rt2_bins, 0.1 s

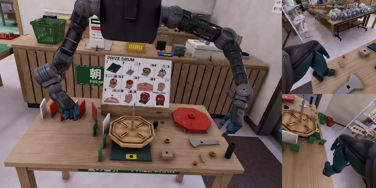R 478 -248 973, 0 0 -100, 58 82 0, 29, tips 16 16 107, 16 78 108, 6 44 74, -10 40 66. L 486 487 954, -4 -40 -92, -99 13 -1, 29, tips 15 -16 124, 15 -77 125, 6 -43 74, -10 -40 66. Base. Camera 1208 -11 1516, -88 9 -47, 5 99 10

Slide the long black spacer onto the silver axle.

0 128 128 128 128 128 128 176 128 128 128 128 128 128 128 128 128 128 128 128 133 142 123 126 128 134 179 128 128 128 128 128 128 128 128 128 128 128 128 128 128 128
